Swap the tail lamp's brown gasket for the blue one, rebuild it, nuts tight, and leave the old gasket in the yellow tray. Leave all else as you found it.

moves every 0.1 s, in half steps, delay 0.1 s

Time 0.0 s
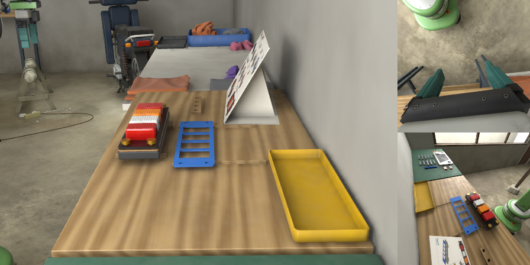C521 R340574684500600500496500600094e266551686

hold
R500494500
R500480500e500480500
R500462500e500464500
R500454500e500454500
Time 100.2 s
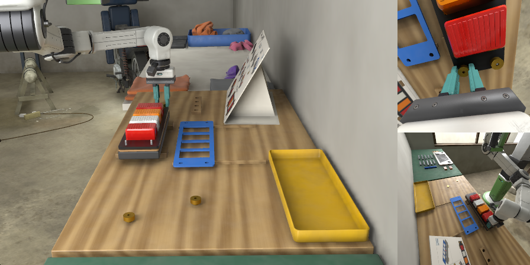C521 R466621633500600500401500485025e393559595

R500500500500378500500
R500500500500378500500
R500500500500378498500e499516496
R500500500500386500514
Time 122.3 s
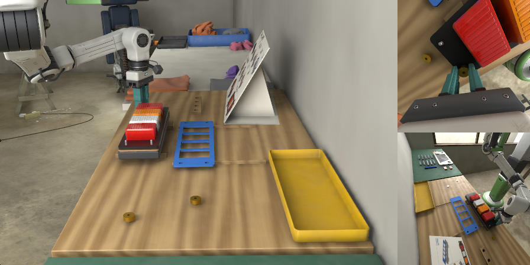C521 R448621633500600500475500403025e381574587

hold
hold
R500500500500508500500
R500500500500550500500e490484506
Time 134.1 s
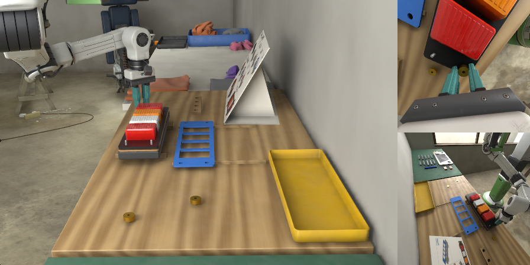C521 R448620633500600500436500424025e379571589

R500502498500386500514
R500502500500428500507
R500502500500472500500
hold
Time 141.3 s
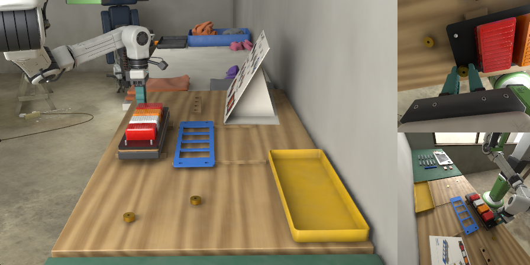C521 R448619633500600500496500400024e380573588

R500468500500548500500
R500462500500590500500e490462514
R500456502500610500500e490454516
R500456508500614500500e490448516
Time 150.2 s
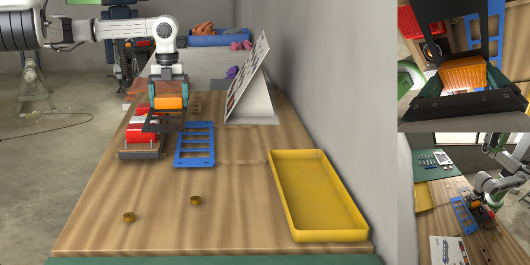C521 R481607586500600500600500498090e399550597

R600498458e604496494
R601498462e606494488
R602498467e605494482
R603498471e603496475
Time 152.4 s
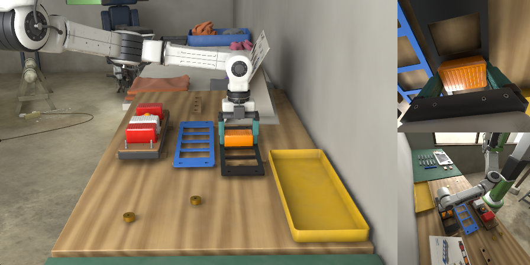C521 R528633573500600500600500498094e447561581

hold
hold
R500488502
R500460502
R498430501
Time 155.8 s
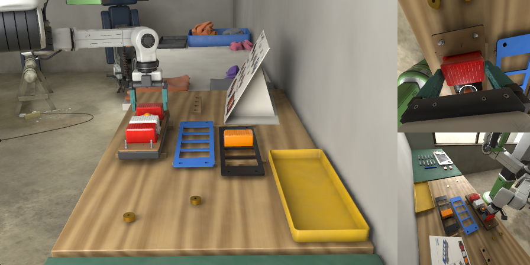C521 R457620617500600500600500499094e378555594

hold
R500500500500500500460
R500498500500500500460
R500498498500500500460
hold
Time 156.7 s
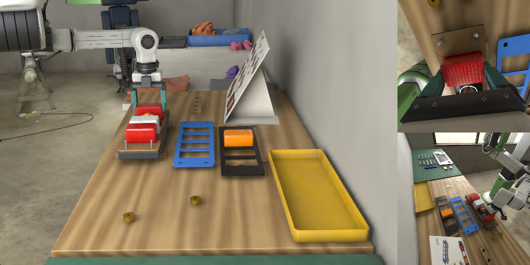C521 R457620617500600500600500499085e378555594

R500478500
R500472500
R500472500
R500472500
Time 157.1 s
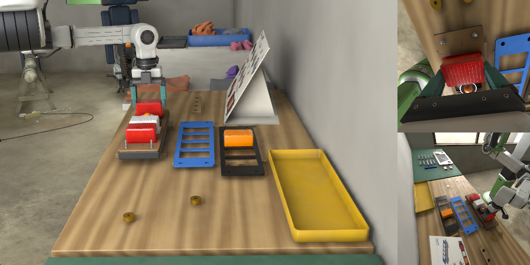C521 R457614617500600500600500499085e378553594

R500468500
R500458500e499468506
R500452500e499464506
R500466500e500482502
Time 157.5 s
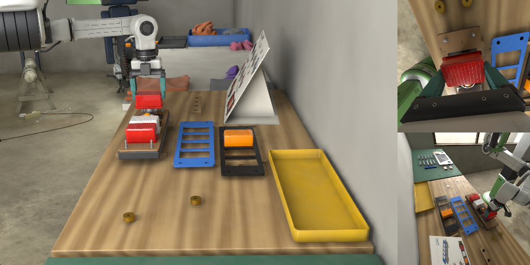C521 R457606617500600500600500499085e377547595

hold
hold
hold
hold
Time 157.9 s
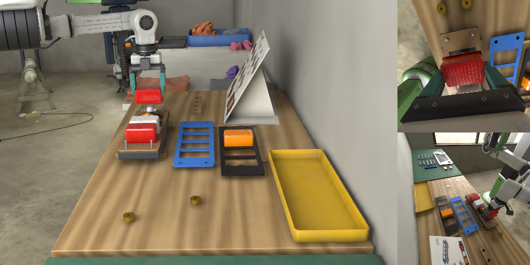C521 R457605617500600500600500499085e377547595

R503494470
R506490438
R511492412
R512496398e502504500
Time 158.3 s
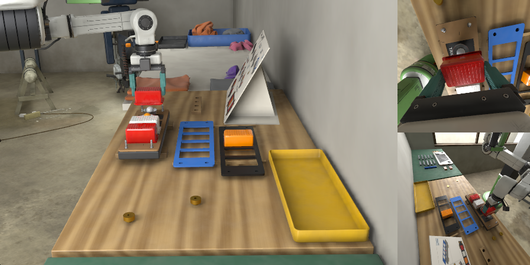C521 R458604606500600500600500499085e376548595

R512500390e508504502
R512500388e516504504
R515498386e528510504
R515498386e540512505
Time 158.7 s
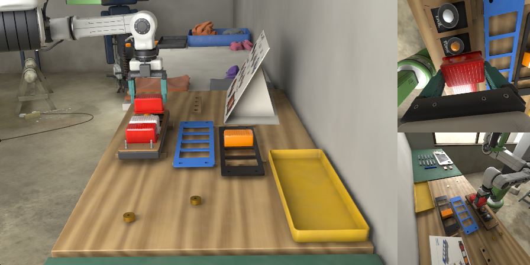C521 R461604582500600501600500499085e380549595

R512500388
R512500388
R512500388498502501500
R512500388
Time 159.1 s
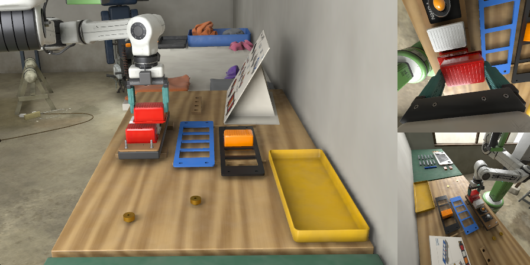C521 R464604559500600500600500499085e391552597

R514502388
R512510390
R513526394500500500500e598526486
R511542400
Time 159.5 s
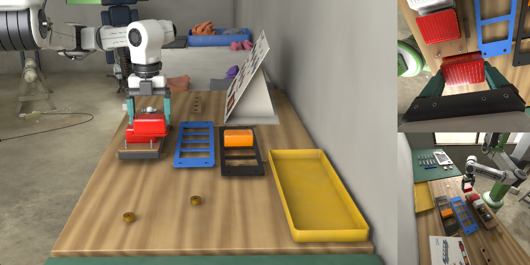C521 R467607536500600500600500498085e411557595

R510562414
R508578432
R504582458
R500574482
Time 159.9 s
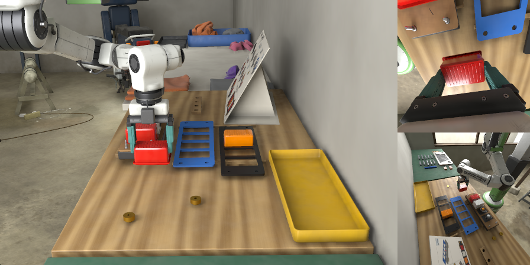C521 R468622521500600500600500498085e422568589

R501550496
R500528500
R500510500
hold
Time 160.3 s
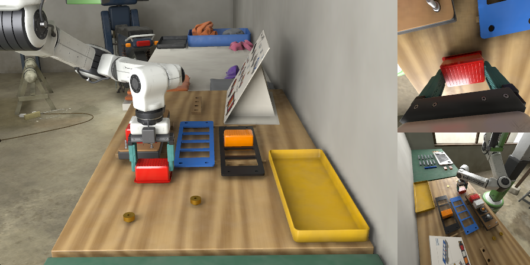C521 R468630520500600500600500498085e421572588

hold
R500502500500500500514
hold
hold
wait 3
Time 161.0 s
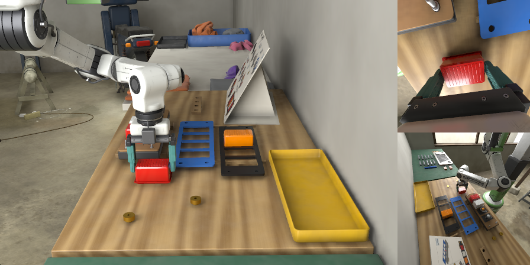C521 R469630520500600500600500498094e421572588

R500484500
R500458500
R499432506
R496414518
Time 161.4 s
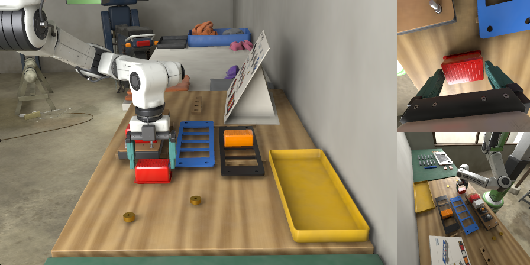C521 R469624521500600500600500498094e422568589

R491414537
R487426563
R484450585
R480474600
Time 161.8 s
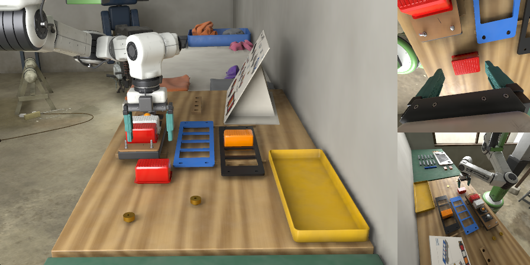C521 R467608530500600500600500498094e412558595

R479492606
R479498606
R479500606
R479500606
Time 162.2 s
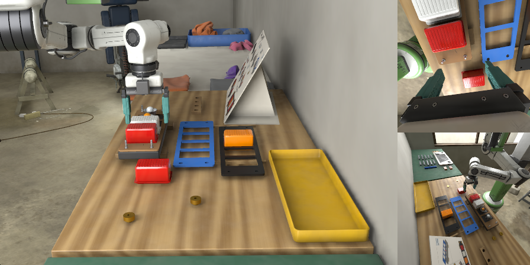C521 R462606552500600500600500498094e390554596

R479502606
R480508604e438484492
R482518592
R488528569
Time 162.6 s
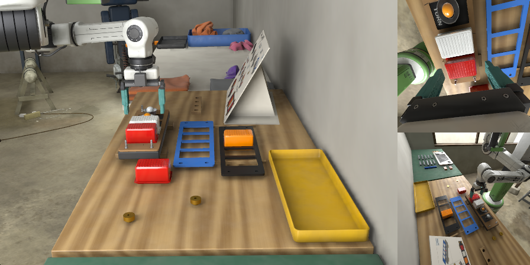C521 R457608577500600500600500498094e377551594

R493526539
R496514516
hold
R500500500
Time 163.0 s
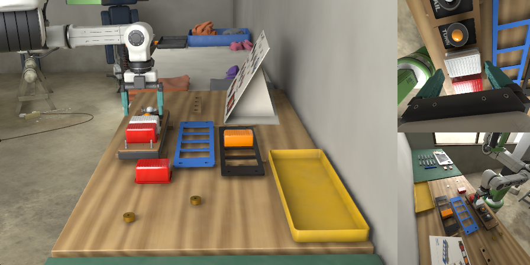C521 R456611582500600500600500498094e375553593

hold
R500502500
R500520500
R500538500
R500538500
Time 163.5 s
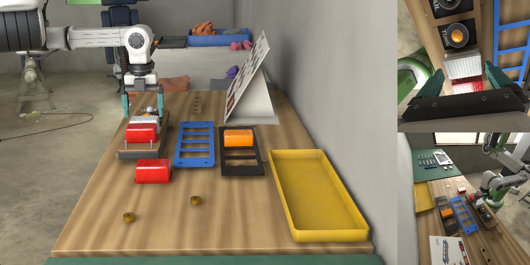C521 R456616582500600500600500498094e375555593

R500528500
R500516500
hold
hold
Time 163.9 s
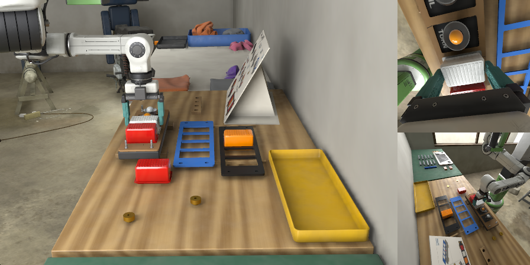C521 R457620582500600500600500498094e375557592

R500500500500500500460
R500500500500500500460
R500500500500500500460
hold
R500498500500500500460
R500498500500500500490
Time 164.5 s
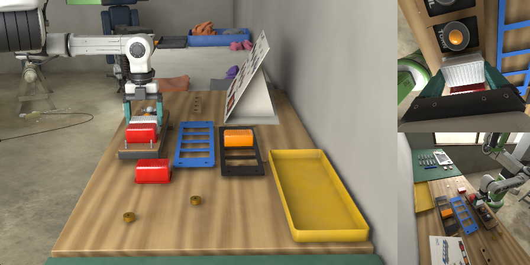C521 R457620582500600500600500498085e375558592

R500498500500500500490
R500488498500500500490
R499478498
R498474500
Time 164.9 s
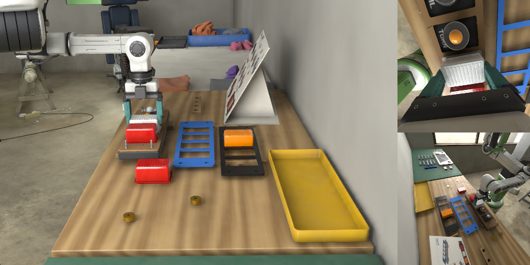C521 R457617582500600500600500498085e375556592

R500474500
R500472500
R500468500
R500458500
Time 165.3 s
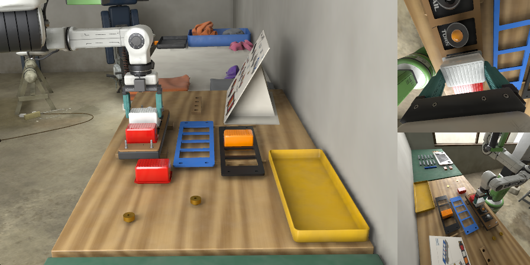C521 R456611582500600500600500498085e375553593

R500452500e503468507
R500466500
R500486500
hold
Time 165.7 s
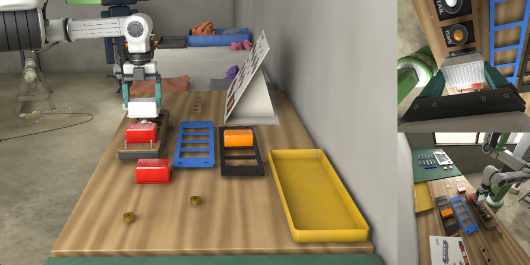C521 R456605582500600500600500498085e375549594

hold
hold
R514496477
R528494451
R541494430
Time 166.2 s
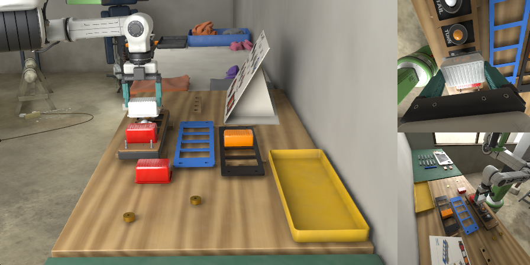C521 R458604579500600500600500498085e379549595

R550496417
R555498408
R555500408
R555500408e603508500
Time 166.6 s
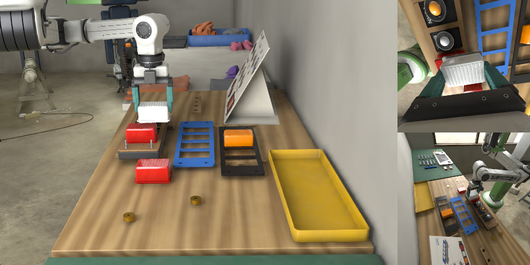C521 R469604561500600500600500498085e398552597

R555500408e606504494
R555500408e608502488
R554498410e610506479
R554498410
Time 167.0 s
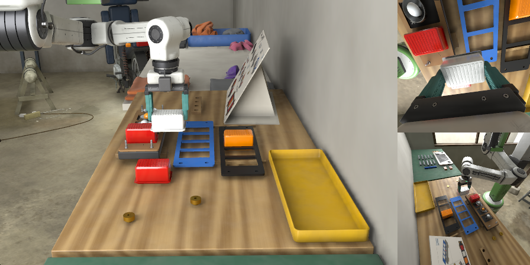C521 R481604542500600500600500498085e421552594

R554500410
R552506410
R552514410
R551532415
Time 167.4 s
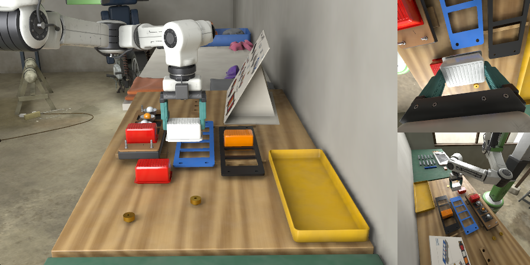C521 R492605523500600500600500498085e443555585

R547548425
R535568438e550534454
R525582455e529538464
R514580477
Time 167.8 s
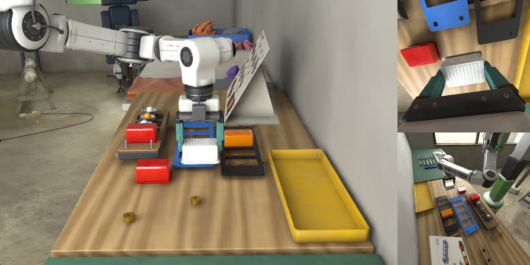C521 R501617508500600500600500498085e455562575

R506566493
R500544500
R498524501
R500510502
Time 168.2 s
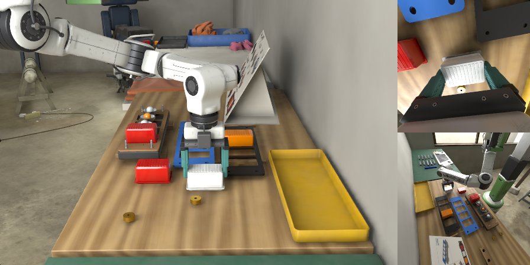C521 R502630506500600500600500498085e454568573

hold
hold
R500502500500500500514
hold
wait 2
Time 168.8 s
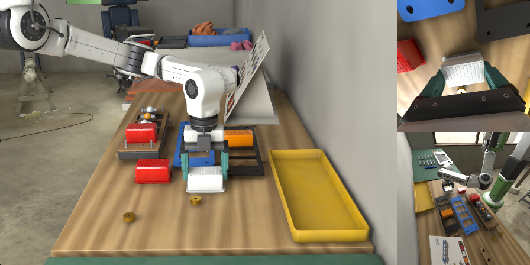C521 R502630506500600500600500498088e454568573

hold
hold
R500484500
R500458500
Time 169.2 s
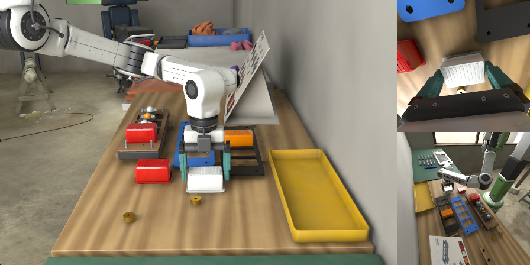C521 R502629506500600500600500498094e454567573

R497432505
R489414512
R475414529e484450531
R459426550
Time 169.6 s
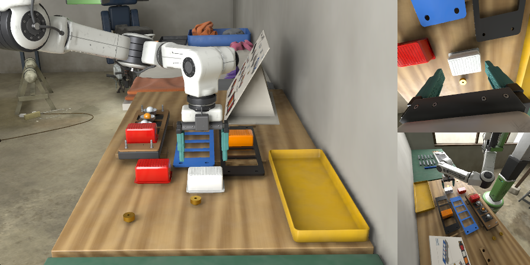C521 R500613509501600500600499498094e454559577

R447448570
R438474580
R433492585
R433498585
